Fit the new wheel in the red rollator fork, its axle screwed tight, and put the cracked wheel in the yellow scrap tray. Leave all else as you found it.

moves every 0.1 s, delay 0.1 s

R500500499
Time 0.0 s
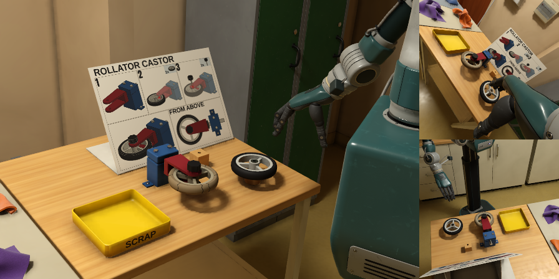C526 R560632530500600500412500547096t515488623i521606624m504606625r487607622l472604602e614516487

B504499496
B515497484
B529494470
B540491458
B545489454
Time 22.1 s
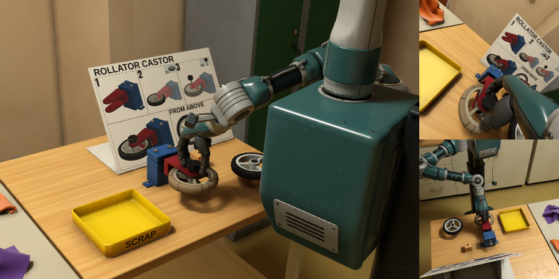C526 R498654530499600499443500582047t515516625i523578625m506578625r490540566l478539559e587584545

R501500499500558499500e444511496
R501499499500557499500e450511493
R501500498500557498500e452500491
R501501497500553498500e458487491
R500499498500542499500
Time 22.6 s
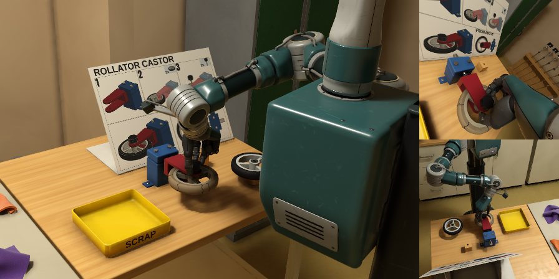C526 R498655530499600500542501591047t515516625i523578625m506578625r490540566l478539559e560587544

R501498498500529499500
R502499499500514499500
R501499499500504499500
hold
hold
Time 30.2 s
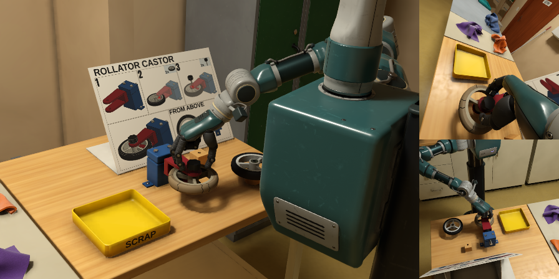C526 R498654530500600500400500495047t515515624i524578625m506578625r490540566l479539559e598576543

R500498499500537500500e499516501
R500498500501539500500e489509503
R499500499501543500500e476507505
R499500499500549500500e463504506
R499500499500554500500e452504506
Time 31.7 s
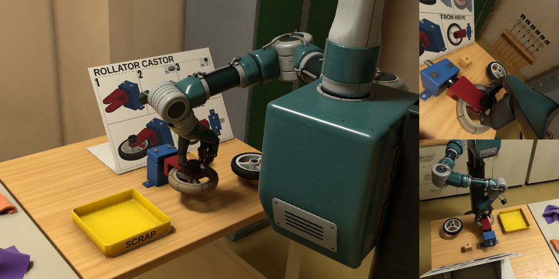C526 R498654530499600500571500571047t515515624i524578625m506578625r490540566l479539559e553587543

hold
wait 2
R500499499t500504500i500496500m500496500
R499499499t500510500i500490500m500490500e499494500
R499499499500499500500t500512500i500488500m500488500
R500499499t500504500i500496500m500496500
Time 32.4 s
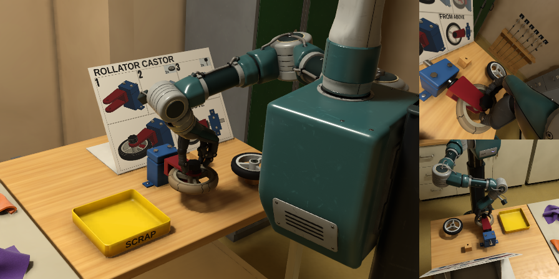C526 R498654530500600500571500571040t515519624i524574625m506574625r490540566l479539559e552586543

Rt501511498i499495499m500496498r500500499l500500499
R500499498500496500500t503530489i498486495m500487494r500500497l500500498
R500499499500476500500t506546476i497477491m499478489l501500497
R500498499500455500500t506543477i497476491r500500497e522489507
R500498499500445501500t505538483i497477493m500480492r500500497l501501497e532484508
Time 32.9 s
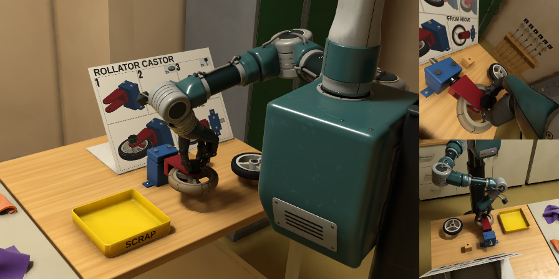C526 R498654530500600499559500580025t514528623i524569625m506567624r490540564l479539557e554585543

R500498499500444501500t506540481i497475492m501480492e541487508
R499498499500444501500t506543478i496473490m500479491r500500497l500500498e549491507
R498499499500443500500t506540480i496476491m499481491r500500497l500500498e556494505
R498499498500443500500t505535485i497480494m500484494l500500498e558495501
R499499498500444501500t505530488i499483495m502488495r500501498l500501498e558498497
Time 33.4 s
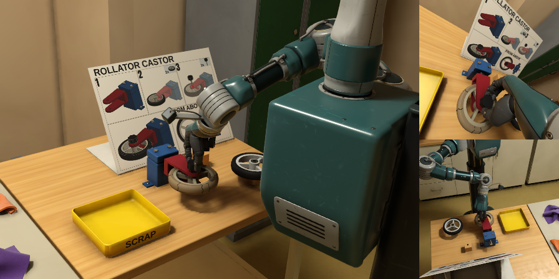C526 R498654530500600499462501593024t514528624i523568625m504565624r491540560l479540554e576579546

R499499497500448501500t504527490i498484495m502489496r499501498e549499495
R499500496500453500500t504524492i497487496m501491496l500501499e535497495
R499500495499458500500t503519494i498489497m500492497r499501499l500501499e523495496
R500500495499464501500m500493498e515494497
R500500495499469501500r500502499l500501499
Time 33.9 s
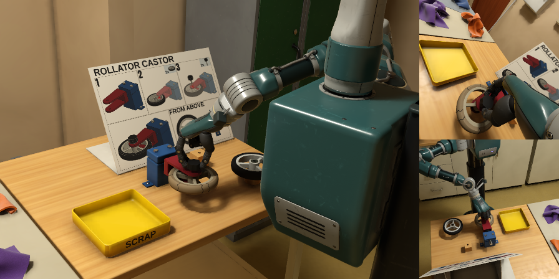C526 R498654531501600501404501527025t513527624i524568625m506566624r490541557l479541552e596577543

R500500495499471500500t505523493i498487496m501491497
R500500495499471499500t506527490i498484495m501488495e497503500
R500500495499470499500t507531488i497483494m500487494
R501499495499469500500t507533487m500487495
R501500495499468500500t507534486i497482494m500486495
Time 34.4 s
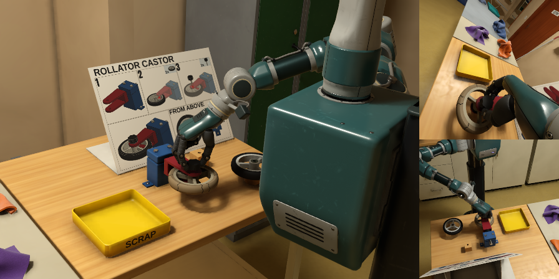C526 R498654531500600501404500472025t513527624i524567625m506565624r490543556l478542551e596576543

R501500494499463499500
R501500494499456498500t505533487m500487495e469508505
R501500494498449498500t505531488i498483495m500488495e460507505
R501500494498445499500t505528489i498485495m500490495e452506502
R501500494499443499500t505526491i498486496m501491497e448504499
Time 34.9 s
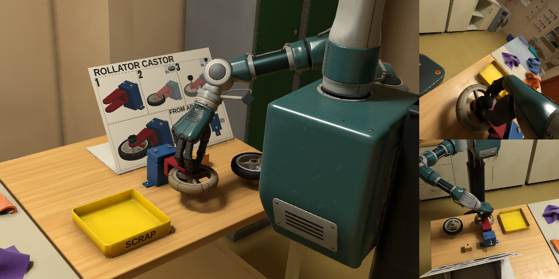C526 R497654531499600502447501415024t514527624i524567625m505565625r490543556l478542551e584580546

R502499495500442498500t504524492i498487496m501493497e447504496
R502500495500442498500e449503494
R503500496499443498500t503523492i498488496m500493497e453501491
R503500497500443498500e457498489
R503500497501442498500t503524492e463498489
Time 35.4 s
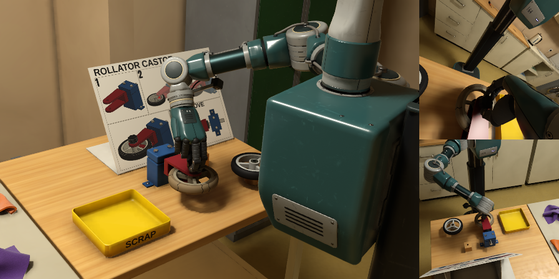C526 R497654530498600500546501411025t516526624i524567625m506565624r490543556l478542551e559581544

R502500498501442498500t504531488i498483495m500490496e471496490
R502500498500443498500t504532488m500489496e476494491
R502500499501450498500e486493494
R502500499501461499500t503532487i497482494e491494496
R501500498501475499500t504534486i497481494m500488495
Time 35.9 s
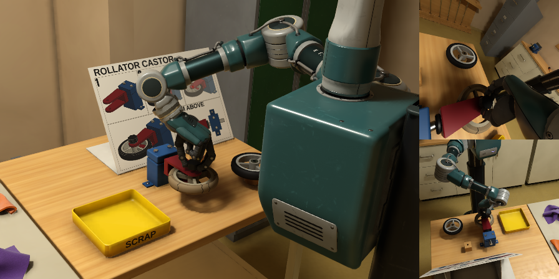C526 R497654530499600500600501493024t515527624i524567625m506564624r490543556l478542551e546578540

R501500499500489499500t504533486i497482494
R501500499500497500500t503531488m500490496
Rt503529489i497483495
Rt503528490i497484495m500491497
Rt501515496i499492498m500495499
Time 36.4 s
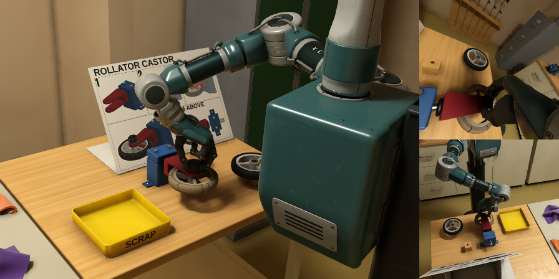C526 R498654530499600500599501516024t515527624i524568625m505565624r490543556l478542551e546576540

Rt500501500i501500500m500499500
R501500499500502500500t500499500i500501500m500501500
Rt500499500i500502500m500502500
R500500499500514500500t500499500i500502500m500503500
R500500498500535500500t501499500i500503500m500503500
R500500499500551500500t501492499i500508500m500509500r500500503l500499503e508510504
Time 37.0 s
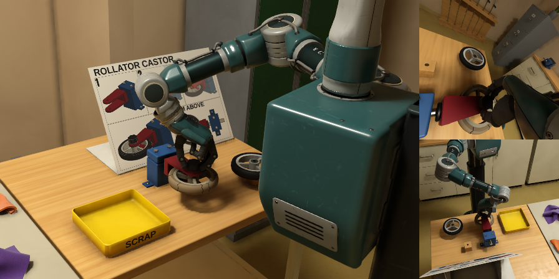C526 R498654530499600500600501501030t514523624i524570625m505567625r490543556l478542551e546577540

R501500499500556500500t501490499i500508500m501509500r500499504e514508506
R501499498500557500500t500492500i500505500r500498507l501498506e522506508
R500499498499557500500t500498500m501504500l500499503e530508510
R500498498499558501500t500501501r500500504l500500503
R500500499500558501500i499500500r500500502l500500502
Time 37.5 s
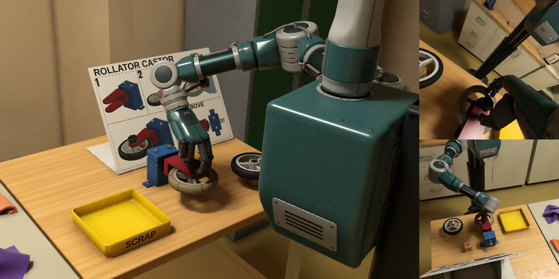C526 R498654530500600500553500415048t515515624i524578625m506577625r490541563l478540556e555581544

R501500498500557500500r500500502
R500498498500557500500
R500499498500557501500r500500502l500500501
R500499498500557501500
R500499498500553501500
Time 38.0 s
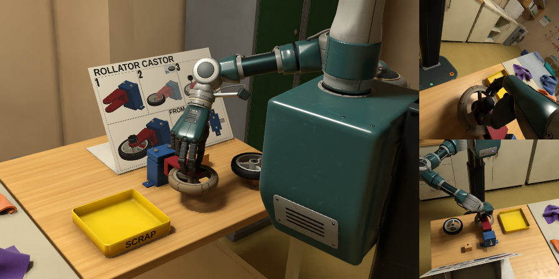C526 R498654530501600501453501412047t515516624i523578625m506578625r490541566l478540558e581584546

R500498498500545501500l501499501
R499499498500539501500
R499499498500536501500
R500499497500533501500
R501499497500530501500e506482497
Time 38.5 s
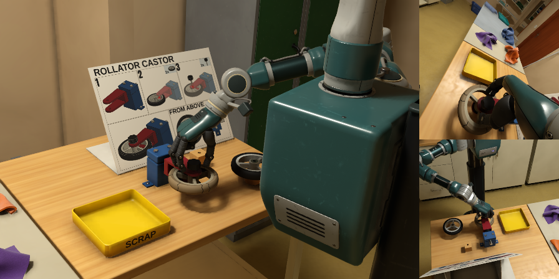C526 R498654530501600500405501470047t515516624i523578625m506578625r490541566l479539559e597582543

R501499497500530500500e503488499
R500498498500532500500e504507499
R500501498500535500500e502520501
R500500499501538500500
R499499499501542500500
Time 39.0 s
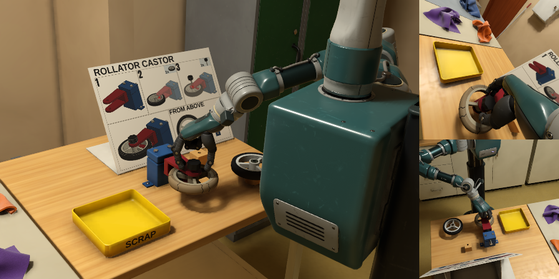C526 R498654529501600499404501528047t515516624i523578625m506578625r490541566l479539559e599582543

R498499499501547500500
R499500499500552500500e458506506
R500500498500555500500e448505504
R500500499501557499500e442508500
R500500499501557499500e443510496
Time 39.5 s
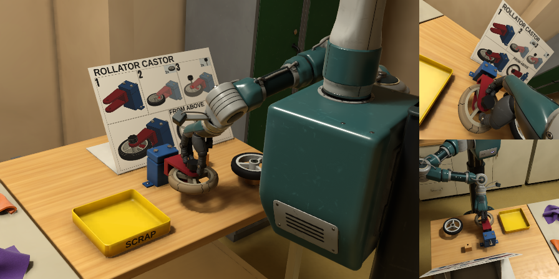C526 R498654530499600499463500593047t515516624i523578625m506578625r490541566l479539559e581586546

R500500498500557499500e447504493
R500500497500557498500e449489491
R500498498500552498500e456478490
R500498499500541498500
R501499499500527499500
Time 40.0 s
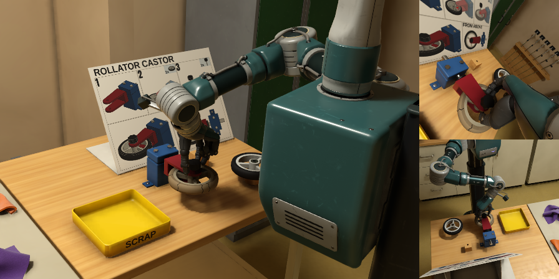C526 R497654530499600500557500582047t515516624i523578625m506578625r490541566l479539559e555584543

R501500499500513499500
hold
hold
Rt500502500i500498500m500499501
Rt500508500i500493500m500493501e495473497
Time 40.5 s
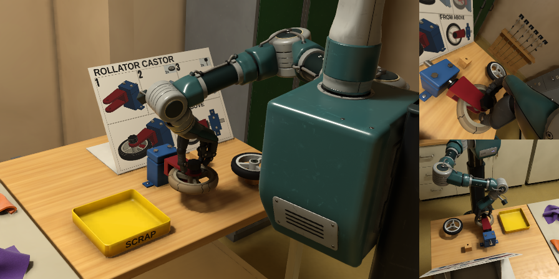C526 R498654530500600500571500571047t515516624i523578625m506578625r490541566l479539559e551585542

R500499499500499500500t500512500i500488500m500489500
Rt500501500i500498500m500497500e494467496
R501499499t501514497i500493499m500493498r500500498l500500499
R501499499500495500500t503530489i498485496m499487495r500500497l500500498
R500499499500476500500t506548475i497474491m499476489l500500497
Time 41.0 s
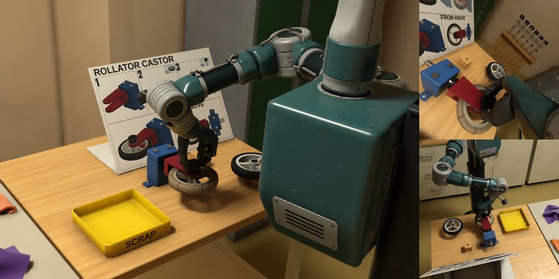C526 R498654530500600500570500572028t515526624i524570625m506569625r490541566l479539559e551584542

R500499499500457501500t506548473i497473490m499477489r500500497e513458502
R501499499500447501500t506545476r500500497l501501497e523460504
R500499499500444500500t505538482i498477492m499481492r500500497e537482507
R499499499500444500500t505537483i497478493m499482493r500500497l501501498e549495509
R499499498500444500500t505536483i497479493m500483493r500500497l500500498
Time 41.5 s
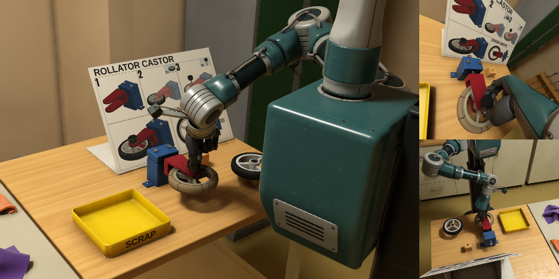C526 R498654530500600500494500600025t515528624i524568625m505567624r490541561l479540555e562573544

R499499498500444500500t504533486i497481494m501485494l500500498
R500499498500445501500t504529489i497484495m501487495r500501497l500500498
R500499497500448501500t503526491i497486496m500489496l500501498
R500500497500452500500t503523493i498487497m500490497e535494495
R500500496500459500500t503521493i498488497m500491497r499501499e520487496
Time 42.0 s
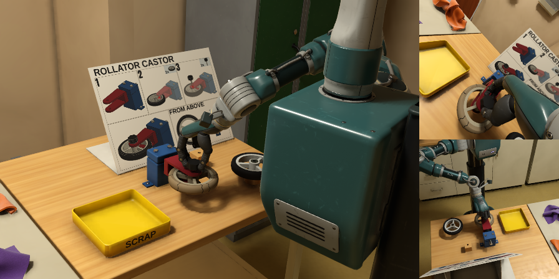C526 R498654530501600500413501550025t515528624i524569625m506567624r490541557l479541552e590574544

R500500496499467501500l500501499e510488497
R500500496499473501500t503520494e502488497
R500500496499475500500t504524492i498487496m500490496r500501499e499491498
R500500497500475500500t504528490i498485495m500488495e499500500
R500500497500475500500t504529489i498485495m500487495e501511502
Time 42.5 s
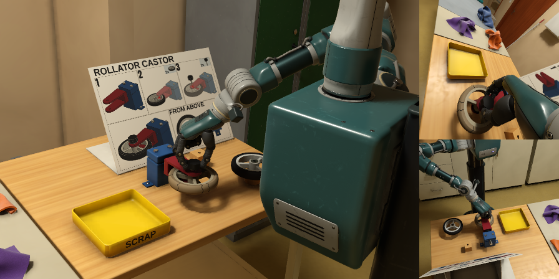C526 R498654530500600500400500496025t514527624i524568625m505567624r490542556l478542551e594568543

R500501496500475500500t505531488i498484495e502519503
R500500496499474500500t504532487m501487495e500524503
R500500496499473500500e497524503
R500501496500466499500t504531488e490527504
R500501496500456499500t504530488m500488495e479526505
